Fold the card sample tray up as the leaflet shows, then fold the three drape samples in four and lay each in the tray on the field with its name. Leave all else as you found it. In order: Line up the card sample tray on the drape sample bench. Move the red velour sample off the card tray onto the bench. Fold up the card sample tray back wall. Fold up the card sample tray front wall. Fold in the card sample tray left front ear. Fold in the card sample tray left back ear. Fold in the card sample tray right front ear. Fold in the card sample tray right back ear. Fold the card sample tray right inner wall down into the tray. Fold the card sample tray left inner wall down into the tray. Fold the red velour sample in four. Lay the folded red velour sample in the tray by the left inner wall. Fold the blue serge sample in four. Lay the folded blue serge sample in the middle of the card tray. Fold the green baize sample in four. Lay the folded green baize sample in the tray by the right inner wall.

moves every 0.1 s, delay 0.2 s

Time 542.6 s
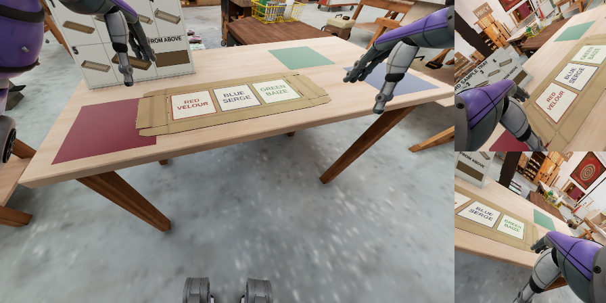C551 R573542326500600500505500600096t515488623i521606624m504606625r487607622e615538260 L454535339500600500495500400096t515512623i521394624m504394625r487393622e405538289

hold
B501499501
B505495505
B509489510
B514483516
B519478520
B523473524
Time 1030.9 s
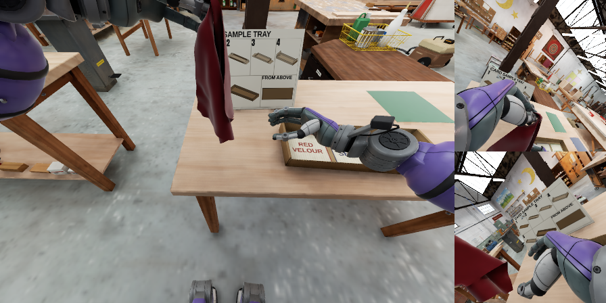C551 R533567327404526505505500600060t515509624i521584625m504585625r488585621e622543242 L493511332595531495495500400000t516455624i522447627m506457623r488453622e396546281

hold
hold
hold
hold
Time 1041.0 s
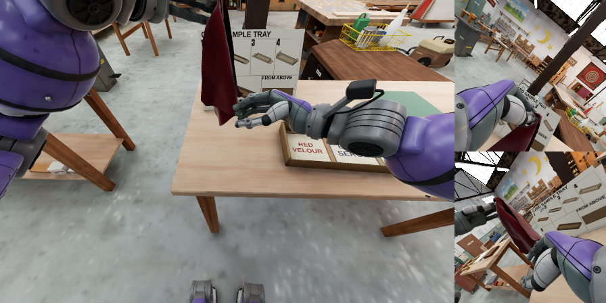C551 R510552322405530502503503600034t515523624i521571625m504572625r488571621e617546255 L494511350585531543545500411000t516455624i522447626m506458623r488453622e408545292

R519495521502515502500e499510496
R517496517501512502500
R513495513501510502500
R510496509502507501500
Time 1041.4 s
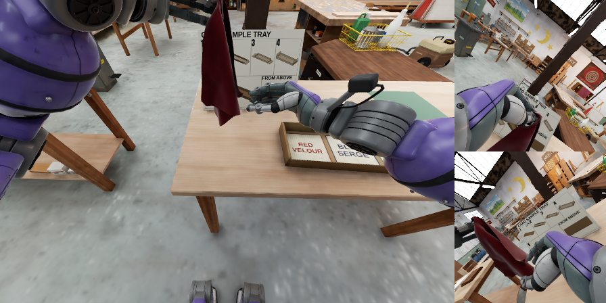C551 R518550332407528523524501597034t515523624i521571625m504572625r488571621e617550253 L494511350585531543545500411000t516455624i522447626m506458623r488453622e408544292

R505498504501504501500
hold
hold
hold
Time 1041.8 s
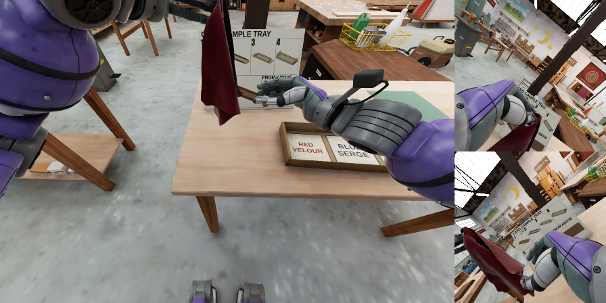C551 R521549335408526530531500595034t515523624i521571625m504572625r488571621e616552253 L494511350585531543545500411000t516455624i522447626m506458623r488453622e408544292

hold
R494501503t500502500i500498500m500498500r500498500
R489500507t500505499m500499500
R485500509t500501500i500499500m500498500
R485500509t500503500i500499500m500499500
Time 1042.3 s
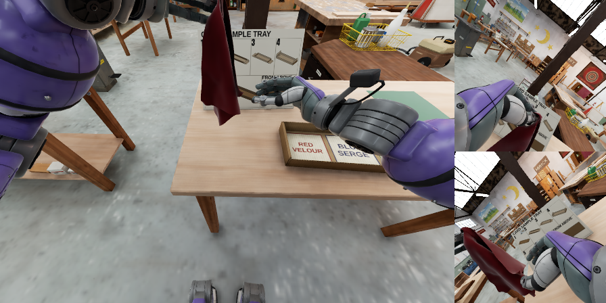C551 R519549336408526530531500595031t515525624i521570625m504570625r488570621e615553255 L494511350585531543545500411000t516455624i522447626m506458623r488453622e408544292

R486500507t500499500
R487499505t500499500
R487499504
R487500503
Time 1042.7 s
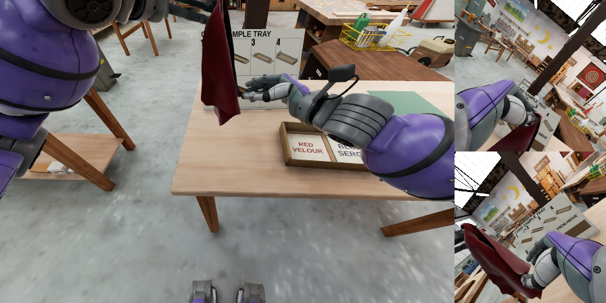C551 R513549339408526530531500595029t515525624i521569625m504570625r488570621e610557261 L494511350585531543545500411000t516455624i522447626m506458623r488453622e408544292

R487501502
R488500502
R493500501
hold
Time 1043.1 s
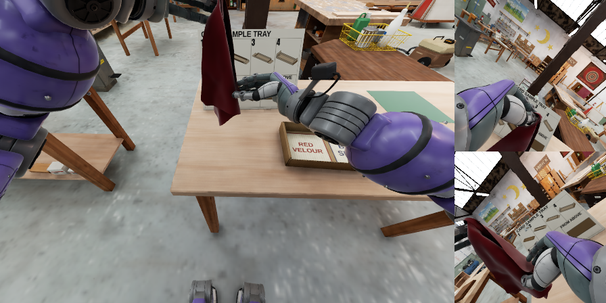C551 R509549340408526530531500595029t515525624i521569625m504570625r488570621e607559265 L494511350585531543545500411000t516455624i522447626m506458623r488453622e408544292

hold
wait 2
R502500500t500502500i500499500m500498500r500498500
R503501500t500504500i500496500m500496500r500496500e504495498
R504501500t500504500m500496500r499496500
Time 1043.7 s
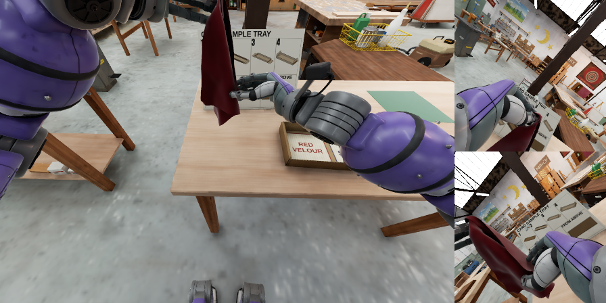C551 R507549340408526530531500595029t515525624i521569625m504569625r488569621e605560266 L494511350585531543545500411000t516455624i522447626m506458623r488453622e408544292

R504501500t500504500i500496500m500495500r499496500
Rt500504500i500496500m500495500r500496500
R501501500i500496500m500495500r500495500
Rt500504500i500496500m500495500r500495500
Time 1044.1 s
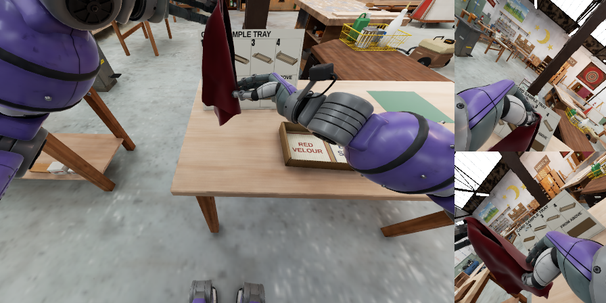C551 R509549340408526530531500595020t515529624i521564625m504564625r487564621e607559265 L494511350585531543545500411000t516455624i522447626m506458623r488453622e408545292

Rt500504500i500496500m500495500r500495500
Rt500504500i500496500m500495500r500495500
Rt500504500i500496500m500495500r500495500
Rt500504500i500496500m500495500r500495500
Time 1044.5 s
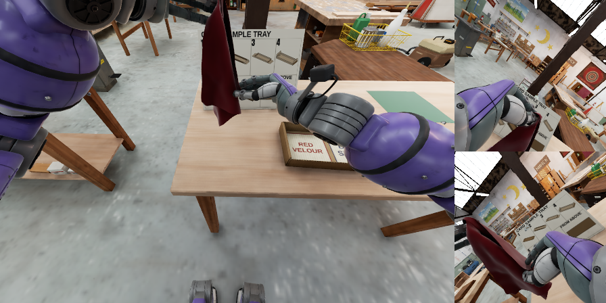C551 R509549340408526530531500595009t515534624i521559625m504558625r487558621e607559265 L494511350585531543545500411000t516455624i522447626m506458623r488453622e408545292

Rt500504500i500495500m500495500r500495500
Rt500504500i500495500m500495500r500495500
Rt500504500i500495500m500495500r500495500
R501499500t500505500i500495499m500496500r500496500
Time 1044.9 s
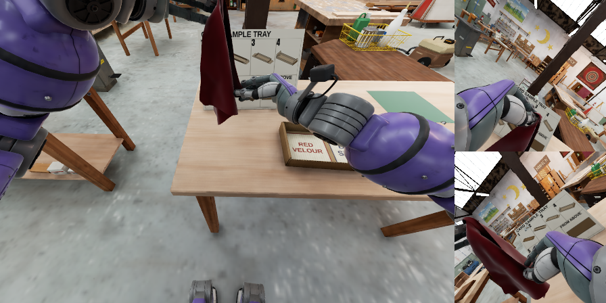C551 R509549340408526530531500595000t515539624i521554625m504551625r487552622e607559265 L494511350585531543545500411000t516455624i522447626m506458623r488453622e408545292

R507497499500498499500t500506500i500494499
R515494497500497498500
R520493497499496498500t501515495i499491497m501495498
R520493498499496498500t503527488i498483493m501491495
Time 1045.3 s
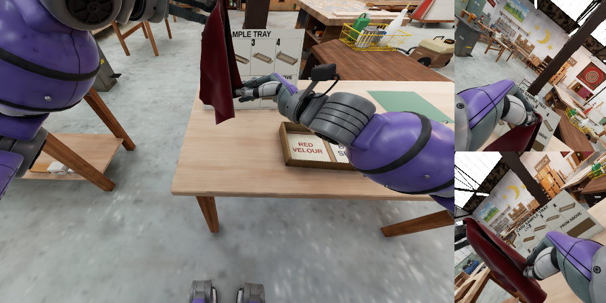C551 R511549340408527528529500596000t515539626i522553626m503549626r487547622e610556263 L494511350585531543545500411000t516455624i522447626m506458623r488453622e408545292

R520494499499496497500t504536481i497478490m502488493
R519494498500496497500
R513496498
Rt505531483
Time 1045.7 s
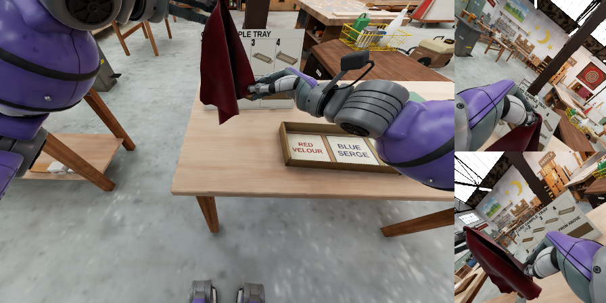C551 R519546339408530523524500597000t515544624i522552626m502547625r487547622e616547258 L494511350585531543545500411000t516455624i522447626m506458623r488453622e408545292

R501500500
Rm503491495
hold
hold
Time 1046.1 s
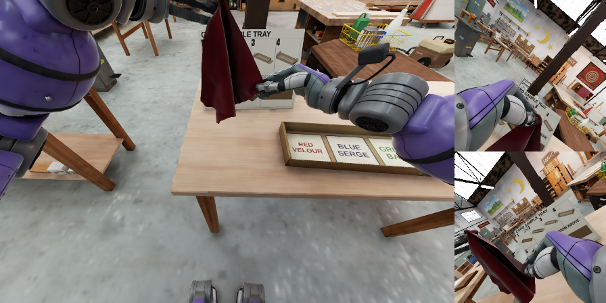C551 R522545338407531522523500597000t514544624i522552626m502547625r487547622e617545256 L494511350585531543545500411000t516455624i522447626m506458623r488453622e408545292

R500500500500500499500 L499500500500500501500
R501497501501499495500 L497503499501502505500
R502494501503498490500 L495507498502505510500
R503492501504497487500 L493508498503507513500
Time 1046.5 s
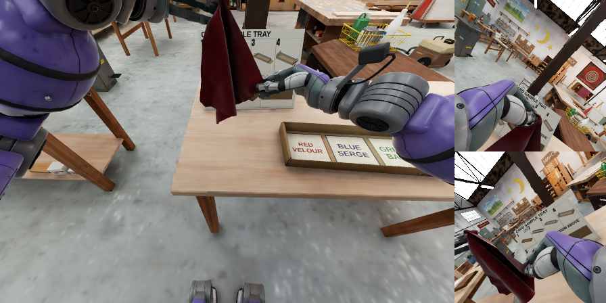C551 R522545338408532521522499597000t514544624i522552626m502547625r487547622e617545257 L494511350584532543545501411000t516455624i522447626m506458623r488453622e408544292

R503492501504497487500 L493508498503507514500
R504493502504497487500 L494507498503506514500
R504493502504497487500e500485504 L494508497503506514500
R503493501504497487500 L494507497502507513500
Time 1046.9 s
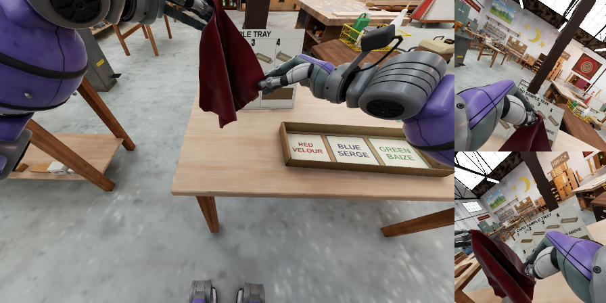C551 R523543339414547520518491598000t514544624i522552626m502547625r487547622e617539259 L491515349581546537536512407000t516455624i522447627m506458623r488453622e403542289

R503492501504498487500 L495508498502507513500
R503494501504498487500 L495509498503507514500
R504492502504497487500 L496508498503507514500
R504492501504497487500 L495507498503507513500
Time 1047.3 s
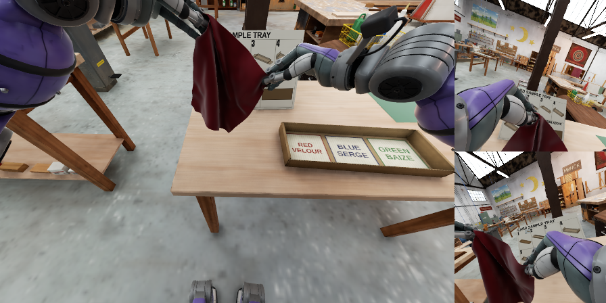C551 R525542339422559520512483598000t514544624i522552626m502547625r487547622e617536260 L489519349575557532525520405000t516454624i522447627m506458623r488453622e401540287

R503493501504497487500 L495507498503507513500
R502494501504497487500 L495508497502506514500
R502494502504498487500 L495508497502506514500
R503493502504498487500 L495507497503507513500
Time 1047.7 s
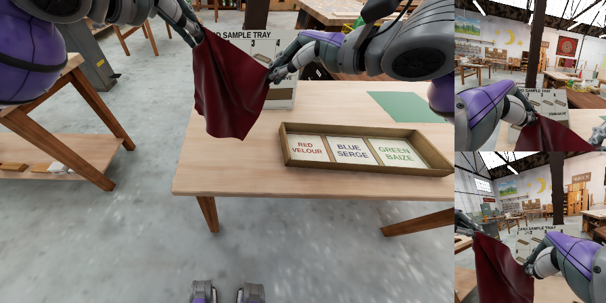C551 R527539340435573521503475597000t514544624i522552626m502547625r487547622e616531263 L486523347564571528509529405000t516454624i522446627m506457623r488453622e398537286

R502493502504497486500 L495508497503507514500
R502493501504497487500 L496508497503507514500
R502493501504498487500 L496508497503507513500
R503493501504498487500t505530484 L495508498502506513500
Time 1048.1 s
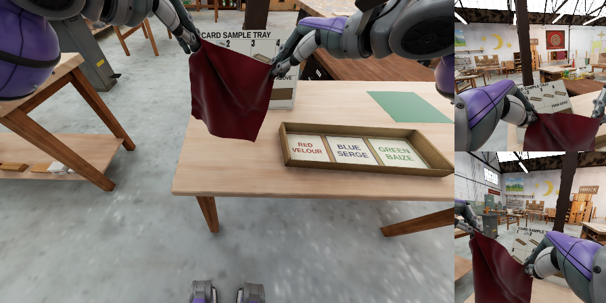C551 R528536341449583523494470595000t514545624i522552626m502547625r487547622e614528267 L484527346551582526494533406000t516454624i522446627m506457623r488453622e397535285

R502494501504497487500 L495509497502506514500
R503494501504497487500e496488505 L495509497503507514500
R502494500504497488500 L496508497503507513500e497493498
R501496500503498492500 L497505498501504508500
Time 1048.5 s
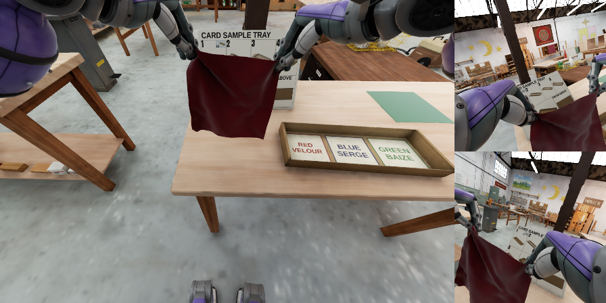C551 R530534341462589526487467594000t514545624i522552626m502547625r487547622e613525269 L482530345539589525481534408000t516454624i522446627m506457623r488453622e397534285

R500498500
L500500500
hold
hold
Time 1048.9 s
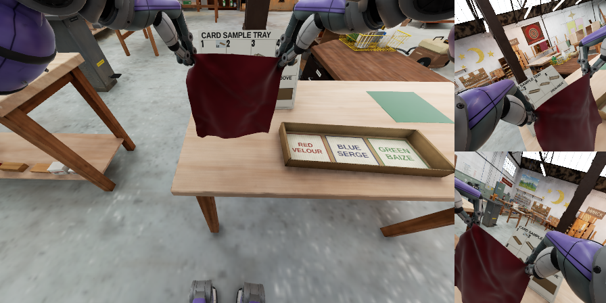C551 R531533341472592529480465592000t514545624i522552626m502547625r487547622e612522270 L480533344530592525471534410000t516454624i522446627m506457623r488453622e396532285

hold
hold
hold
hold
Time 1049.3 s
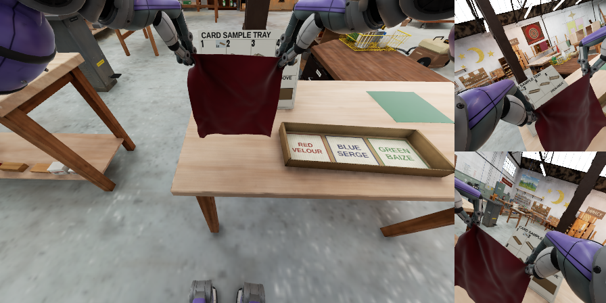C551 R531533341472592529480465592000t514545624i522552626m502547625r487547622e612522270 L480533344530592525471534410000t516454624i522446627m506457623r488453622e396532285

hold
hold
hold
hold
